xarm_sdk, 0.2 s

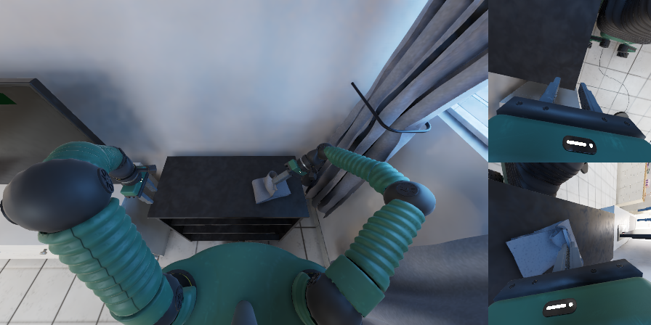R 493 -154 878, -17 71 -68, -17 66 73, 5. L 393 392 943, 0 0 -100, -100 -2 0, 44. Base. Head 0 54. Camera 106 -1 1584, 58 0 -81, 0 -100 0
right.set_servo_cartesian([493.1, -154.2, 878.2, 133.2, 0.1, -166.1])
right.set_gripper_position(36)
left.set_servo_cartesian([393.3, 391.9, 942.9, 179.8, 0.1, -89.1])
left.set_gripper_position(343)
base.move(0.0, 0.0, 0.0)
head.move(-0.1, 54.4)

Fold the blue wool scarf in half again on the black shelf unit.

right.set_servo_cartesian([498.1, -174.0, 857.1, 130.1, 0.3, -166.1])
right.set_gripper_position(0)
left.set_servo_cartesian([393.2, 392.0, 942.8, 179.8, 0.0, -89.1])
base.move(-0.1, 0.0, 0.0)
head.move(0.0, 54.4)
